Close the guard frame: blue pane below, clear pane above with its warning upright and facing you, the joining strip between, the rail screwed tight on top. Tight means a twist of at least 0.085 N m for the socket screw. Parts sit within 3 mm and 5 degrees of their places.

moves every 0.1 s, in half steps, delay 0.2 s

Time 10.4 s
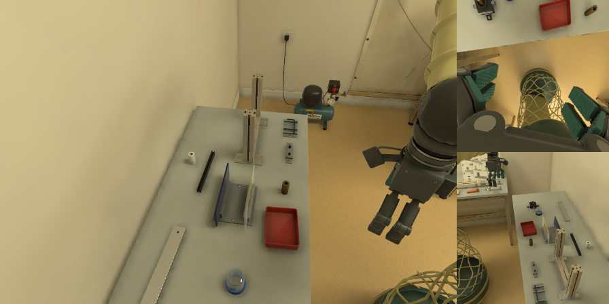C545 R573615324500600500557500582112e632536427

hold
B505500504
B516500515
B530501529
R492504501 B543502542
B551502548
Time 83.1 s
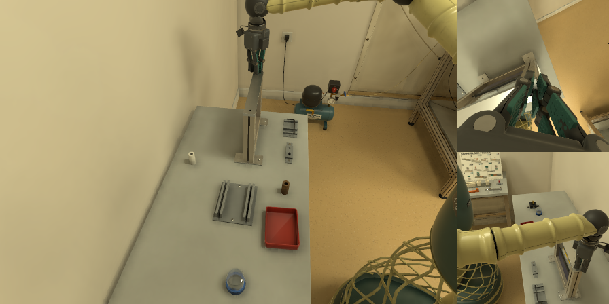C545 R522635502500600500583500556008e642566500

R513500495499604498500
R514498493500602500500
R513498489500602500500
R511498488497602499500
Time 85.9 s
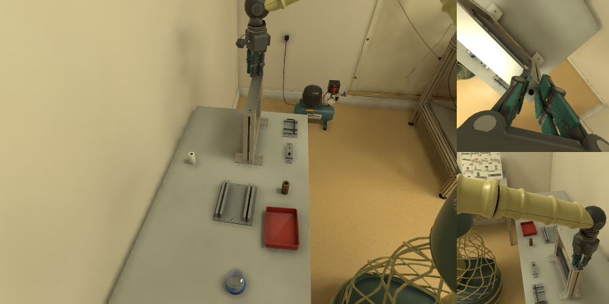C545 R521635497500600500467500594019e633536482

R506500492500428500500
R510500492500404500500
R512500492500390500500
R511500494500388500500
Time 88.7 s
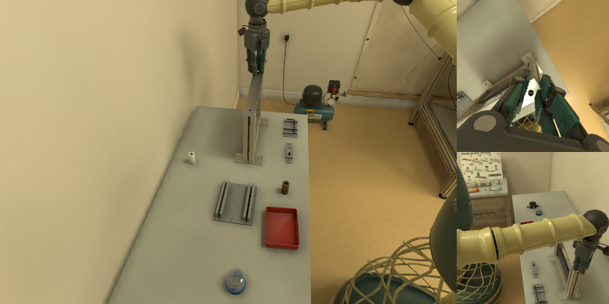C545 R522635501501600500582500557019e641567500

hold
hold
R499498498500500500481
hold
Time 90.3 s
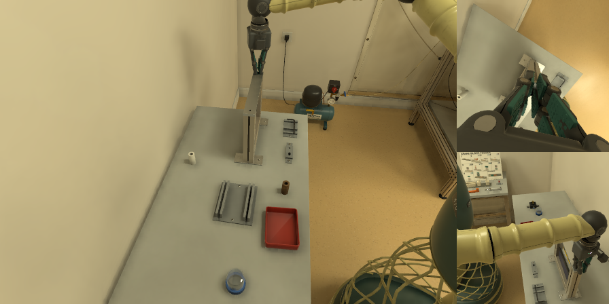C545 R524635502500600499600500496008e644565500

R509498490500600500500
R509498488500602500500
R506496487500600500500
R506496487498598501500
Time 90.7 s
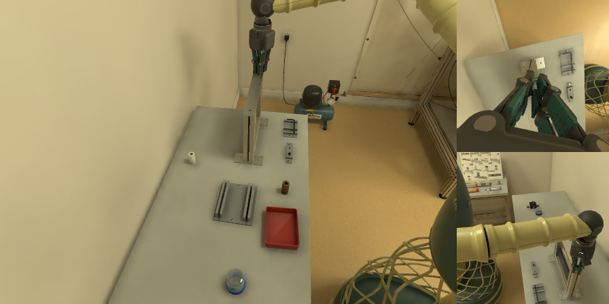C545 R526635501499600500570501429008e646562499

R504496486498600501500
R501496485498602501500
R499496485500602500500
R497496486500602500500
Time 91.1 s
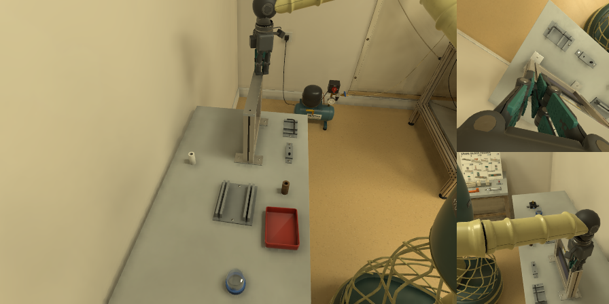C545 R527635499499600500504500400008e647558498

R495496487498604501500
R492496490498604501500
R490496491500604500500
R489496493500606500500
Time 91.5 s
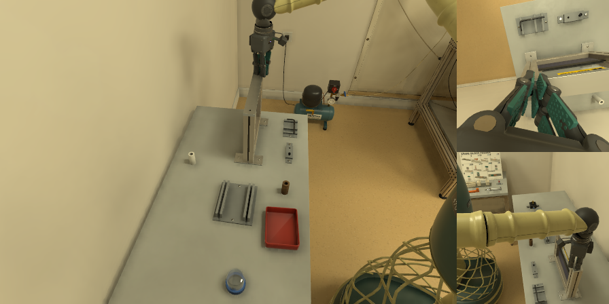C545 R526635496499600500434500425008e645553495

R488496496500608500500
R487496498500610500500
R487496500500610500500
R486496503502610499500e477472478
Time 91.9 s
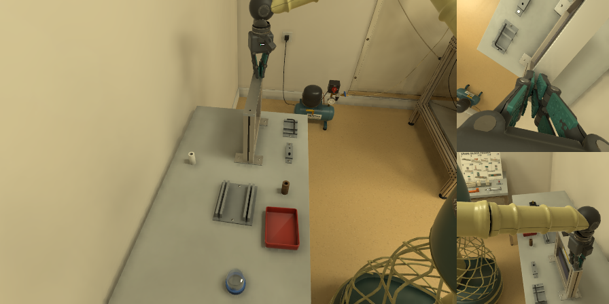C545 R524635495500600500400500495008e641547491

R487496507502612499500e477472476
R490496508503606501500e479468471
R494496506503592501500
R496496506502566499514
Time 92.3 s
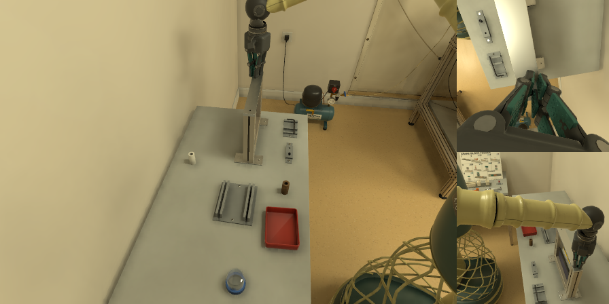C545 R522635496500600500428501570008e636541486

R499496503500532500511
hold
hold
R501500497502484499500
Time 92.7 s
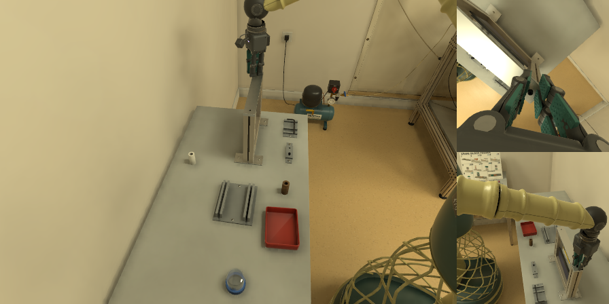C545 R521635498500600500470500595022e633536482

R502500493502456499500
R503500490500428500500
R507500491500404500500
R510500492500392500500
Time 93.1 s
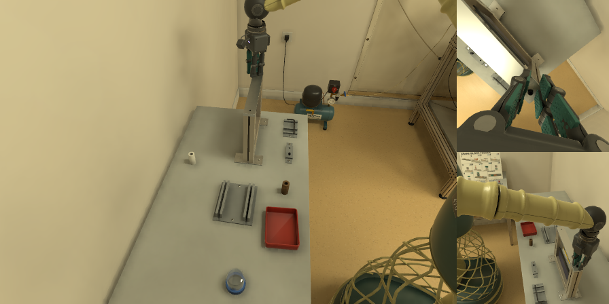C545 R521635497500600501457499590019e634537483

R510498492500388500500
R513498493500390500500
R513498495500390500500
R515500499500392500500
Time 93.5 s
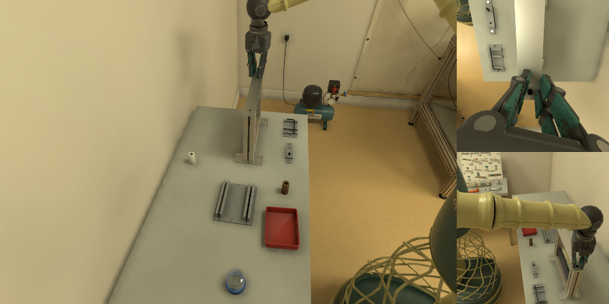C545 R523635496500600500407500536019e638544489

R513498502500394500500
R512500504500396500500
R511500507500396500500
R509500507500396500500
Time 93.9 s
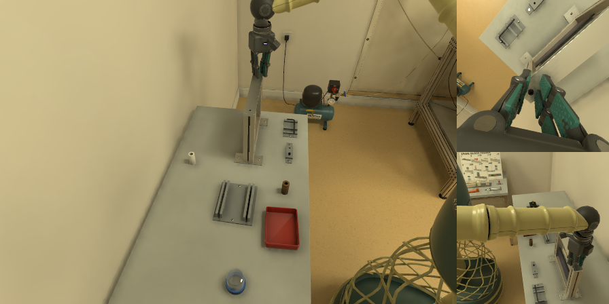C545 R525635495499600500409500457019e643550494

R506500511500396500500
R504500511502396499500
R501498510502396499500
R499498509500396500500
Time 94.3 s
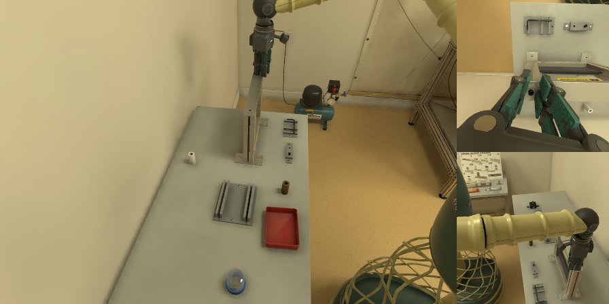C545 R527635497499600500465499406019e646556497

R498500511500396500500
R495500510500396500500
R492500507500396500500
R489498504502396499500
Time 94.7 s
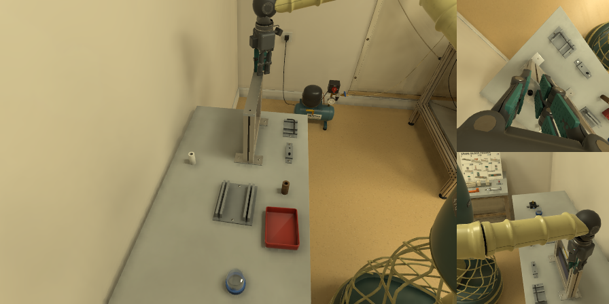C545 R527635500499600500540500409019e647561499

R489498504502396499500
R488500502500396500500
R487500500500396500500
R489500498500396500500
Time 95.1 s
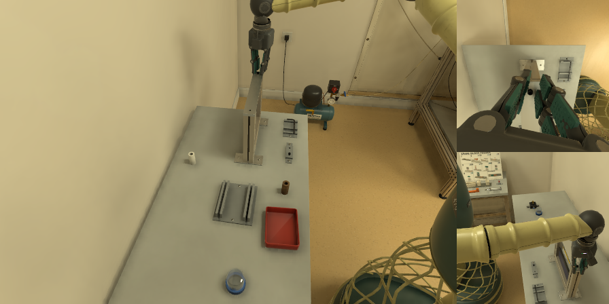C545 R525635502500600500593500463019e645564500

R488498496500396500500
R489498493502404499500
R491498493502416499500
R495498493500442500500
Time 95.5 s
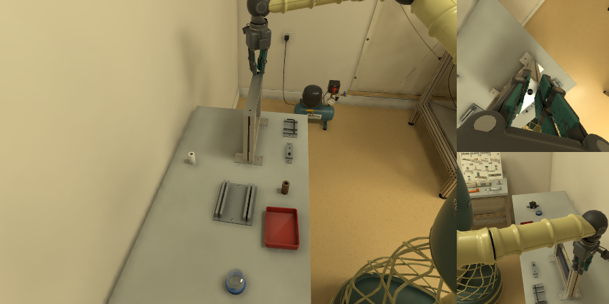C545 R523635502500600500592500538019e643567500

R499498496500474500500
hold
hold
R499500498500502500481
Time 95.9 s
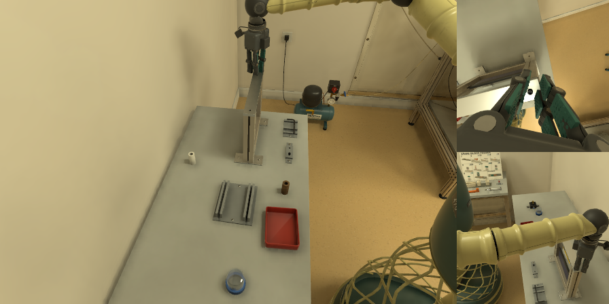C545 R522635501500600500567500574019e642568500

hold
hold
hold
hold
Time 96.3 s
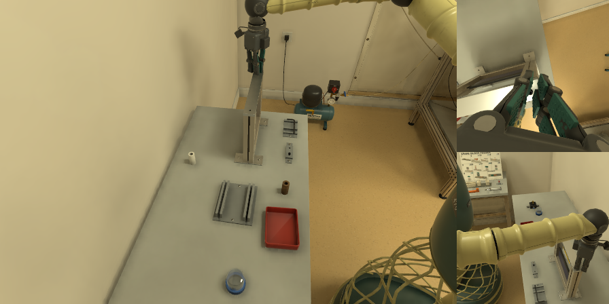C545 R521635501500600500568500574008e641568500

R503498501500518500500
R505498502500548500500
R508500506500576500500
R510500505500594500500
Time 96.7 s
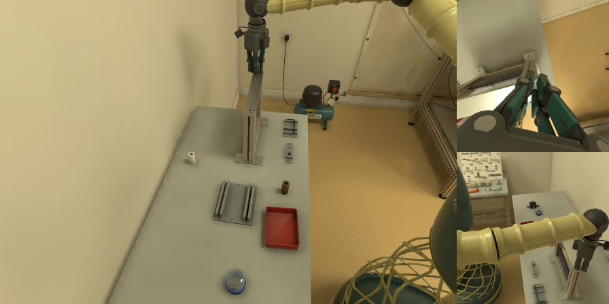C545 R522635501500600500571500570008e641568500

R512500504500604500500
R513500502500606500500
R515500499500604500500e513492500
R514500497499602498500e511492500
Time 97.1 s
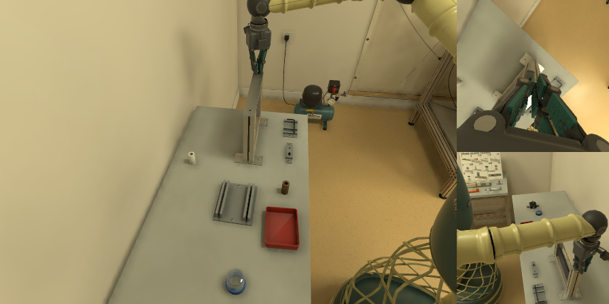C545 R524635502500600500599500513008e643565500

R513500495499600498500e508488499
R510498492499600498500e508484497
R509498490500600500500
R507498489500600500500
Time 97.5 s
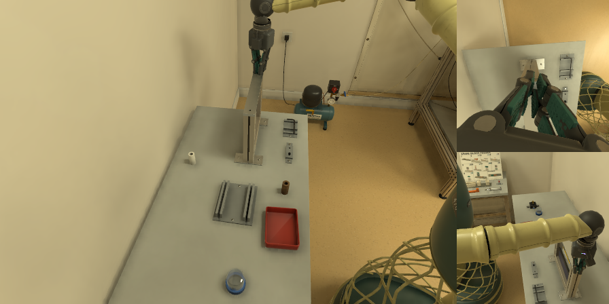C545 R526635501499600500580500441008e646563500

R504496488499600498500
R502496487499602498500
R500498487500602500500
R497498486500604500500
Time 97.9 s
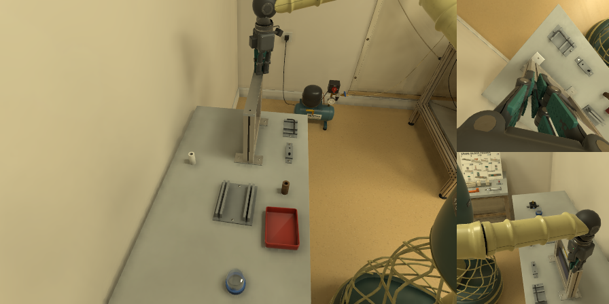C545 R527635499499600500519500402008e647559499

R495498487500606500500
R494500489500606500500
R492500490500604500500
R491500493500604500500
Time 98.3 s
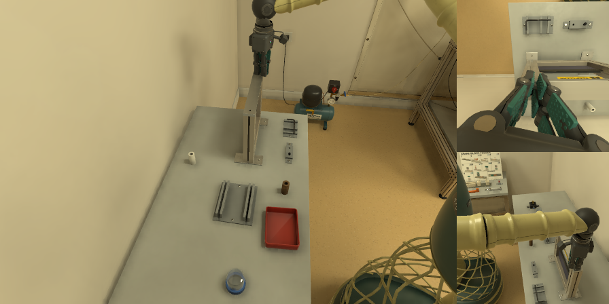C545 R527635497500600500445500417008e645554496

R489500493500606500500
R488498496500608500500
R489498498500608500500
R490500501500610500500
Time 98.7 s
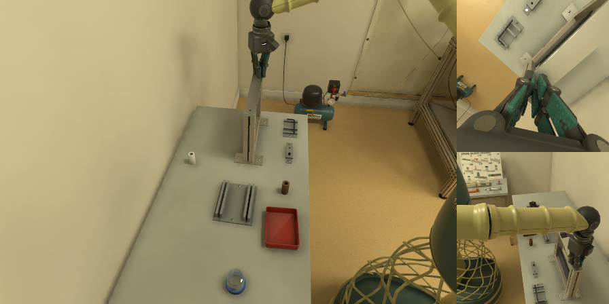C545 R525635495500600500402500480008e642548492

R491500505500612500500
R492498507502614499500
R493498509502608499500
R494498508500592500500
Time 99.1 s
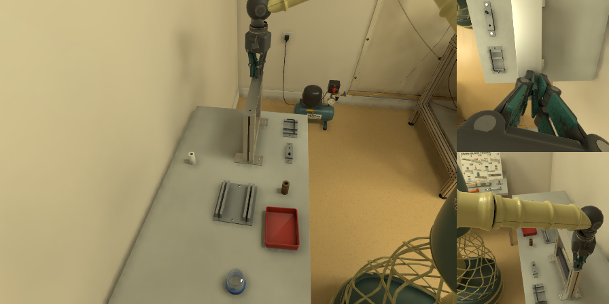C545 R522635496500600500418500557008e637542487

R498498505500564500514e491486486
R498498501502528499510
hold
hold
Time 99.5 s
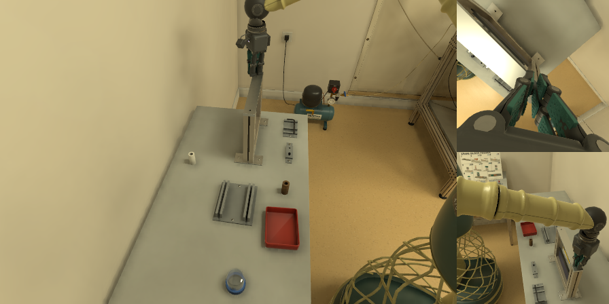C545 R521635498500600500470500596012e633537483

hold
hold
R501500497500484500500
R502500493500458500500
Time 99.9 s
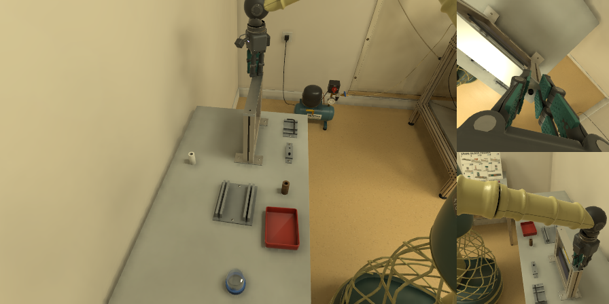C545 R521635498500600501473500596019e633536482

R505500490500430500500
R509500490500408500500
R510500492500398500500
R508498493500394500500
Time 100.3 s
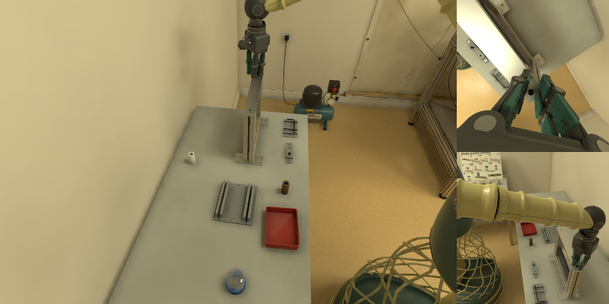C545 R521635496500600501447500585019e634539484

R508498493500394500500
R511500494500394500500
R514500497500394500500
R513498500500394500500
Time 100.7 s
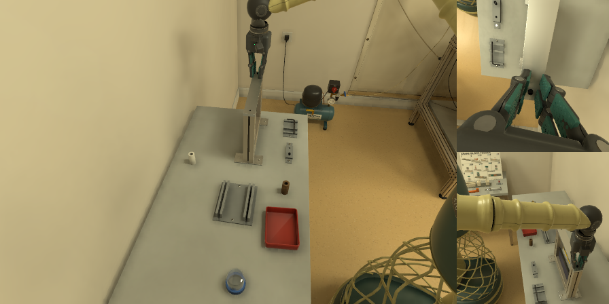C545 R523635495500600501403500523019e639545490

R511500502500402500500
R508500504500416500500
R505500502500444500500
R502498499500474500500
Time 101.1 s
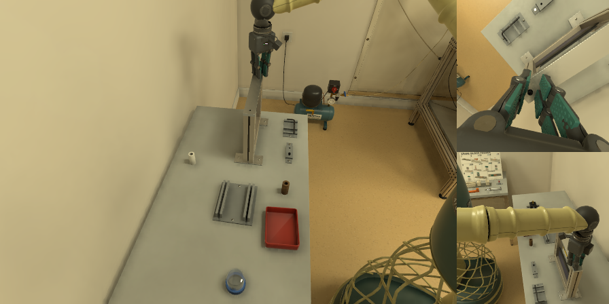C545 R526635495499600500414500449019e644551494

R499498498
hold
hold
R499500498500502500481
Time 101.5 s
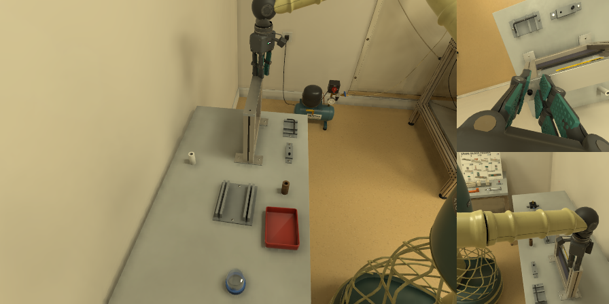C545 R526635496499600500430500428019e645553495

hold
hold
hold
R499498496500514500500
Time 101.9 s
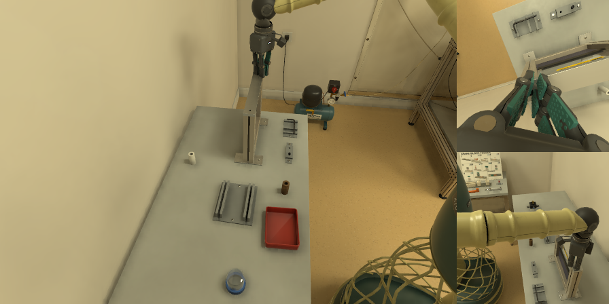C545 R526635496499600500430500429008e645553495

R495498493500540500500
R493498492500568500500
R492498490500590500500
R491498493500594500500
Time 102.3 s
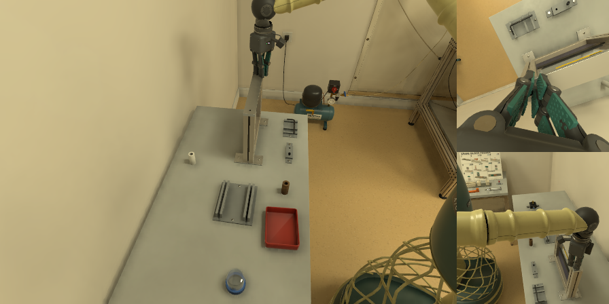C545 R526635496499600500421500439008e644552495

R492498496500582500500
R495498498500556500500
R498498501500528500500
hold
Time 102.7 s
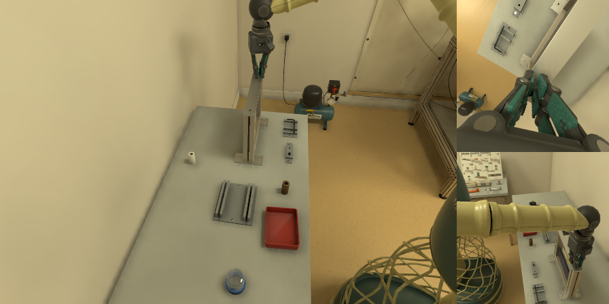C545 R524635495500600500400500497009e641547491

hold
R503498501500500500515
hold
hold
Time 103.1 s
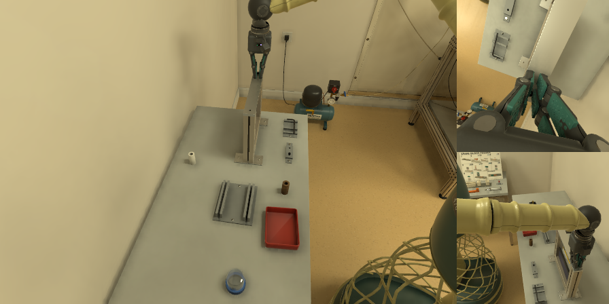C545 R524635494500600500400500509009e640546491

hold
hold
hold
R501478496500492500500
R503460490500484500500
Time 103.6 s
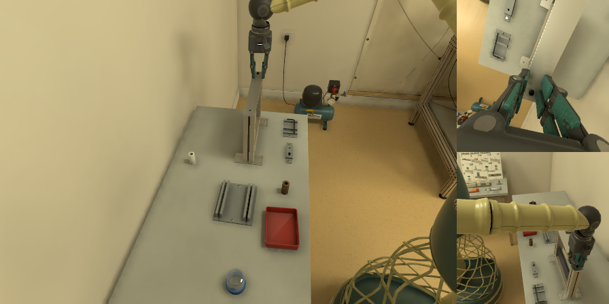C545 R524635495500600500400500510024e640546491

R516464469502468499500
R536484445502452499500
R550510425500436500500
R557532416498428501500e545526524
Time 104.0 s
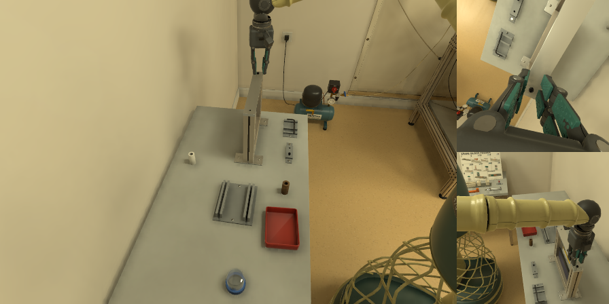C545 R525629492500600500400500497024e643544491

R557550416500424500500e538534525
R555558417499422498500
R556566419499422498500
R555570421497422499500
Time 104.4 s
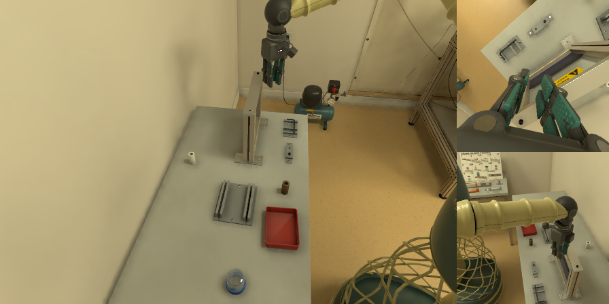C545 R536635475499600501414499448024e652548495

R551576422497422499500
R545576429500424500500
R540578433500424500500
R537584438497424499500
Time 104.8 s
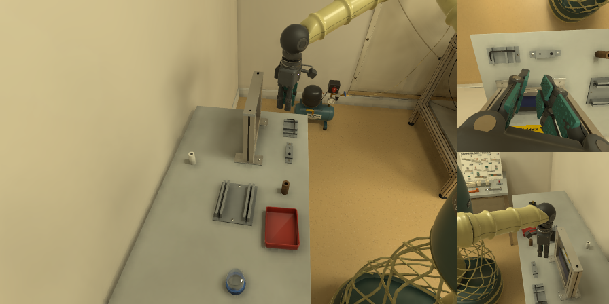C545 R548650459500600500457500410024e655555498

R529596451497422499500
R520604465500428500500
R510594481500454500500
R504576492e472534506
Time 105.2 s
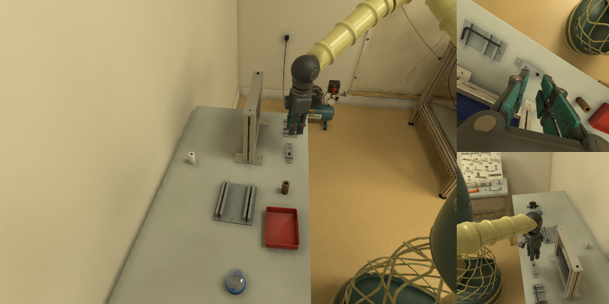C545 R556669446500600500513500401024e651561500

R501554497498498501500
R500536500
R497516499
R499504498
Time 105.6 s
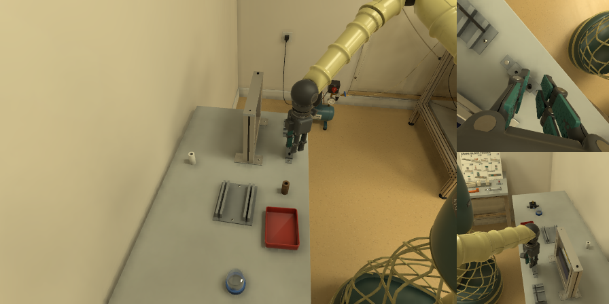C545 R557686443500600500534500406024e644568501

hold
hold
R498508501
R498514501
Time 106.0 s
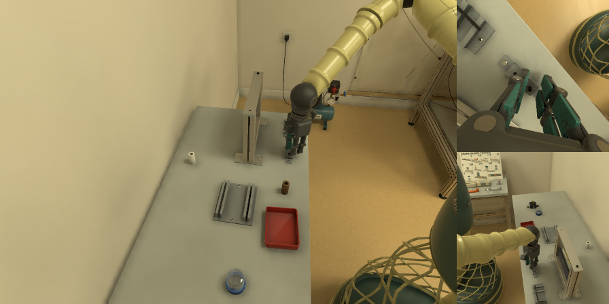C545 R557688443500600500534500406024e643569501

R498516501
R498512501
hold
hold
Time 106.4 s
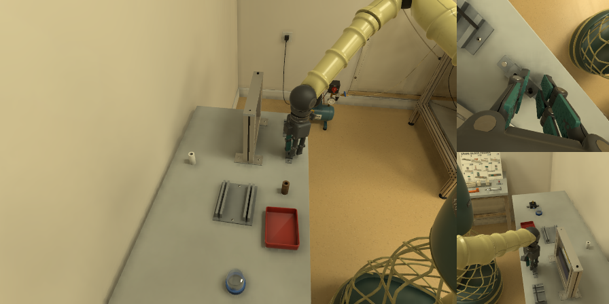C545 R556690443500600500533500406024e642570501

R501500497502500499476
hold
hold
hold
